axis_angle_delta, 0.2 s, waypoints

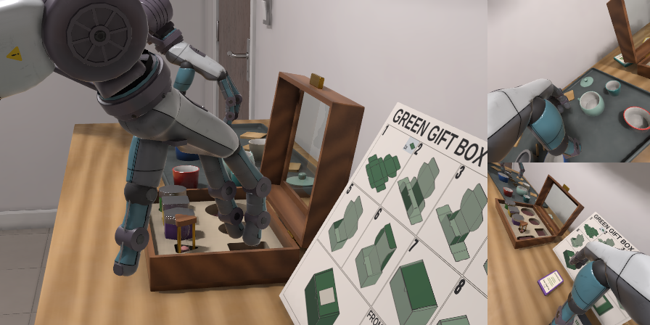R 647 -565 165, 0 0 -100, 85 53 0, 119, tips 21 -14 152, 30 130 154, 6 130 155. L 767 273 118, 2 -2 -100, -99 13 -2, 76, tips 21 -10 153, 30 -106 155, 6 -106 155. Base. Camera 582 -1235 423, 17 95 -26, 98 -17 1

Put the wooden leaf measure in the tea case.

right position: 0.0 0.0 0.0; rotation: -0.69 0.73 0.03 0.1; thumb: 0.0 0.0 0.0; index: 0.0 0.0 0.0; middle: 0.0 0.0 0.0
left position: 0.9 5.0 -0.1; rotation: -0.04 -0.21 -0.98 0.3; gripper: 8.1; thumb: 0.0 0.2 0.0; index: 0.0 -0.1 0.0; middle: 0.0 -0.1 0.0
base: 0.0 0.0 0.0
